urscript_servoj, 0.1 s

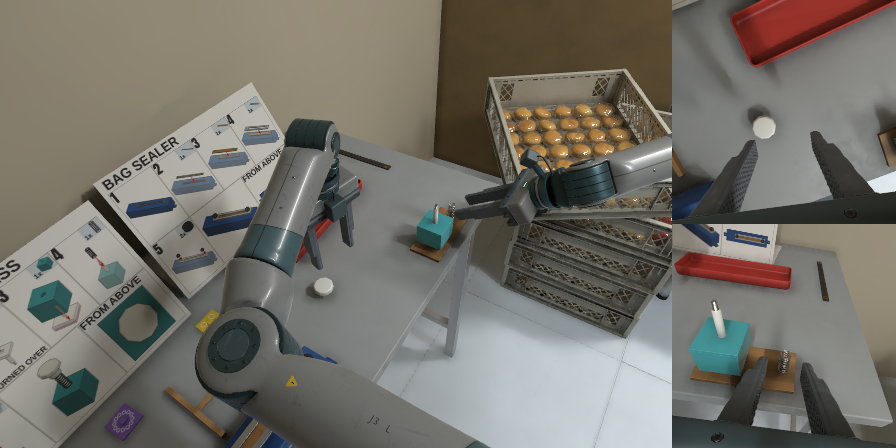R joints 71 45 -86 121 -154 60 -114, 682 -113 59, 73 32 -60, 41 -91 0, 43. L joints 87 31 -78 79 85 -99 57, 708 209 112, 0 0 -100, 17 -99 0, 68. Torso joints 673. Camera 180 427 782, 63 -28 -72, -51 -85 -11
servoj([1.2398, 0.7772, -1.5045, 2.1200, -2.6800, 1.0527, -1.9893]) # right
rq_move(170) # right
servoj([1.5121, 0.5412, -1.3659, 1.3810, 1.4851, -1.7285, 0.9980]) # left
rq_move(119) # left
set_torso([0.673])

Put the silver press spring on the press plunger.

servoj([1.2284, 0.7485, -1.5085, 2.0616, -2.6916, 1.0232, -1.9981]) # right
servoj([1.4707, 0.5779, -1.3667, 1.3872, 1.4590, -1.6983, 1.1332]) # left
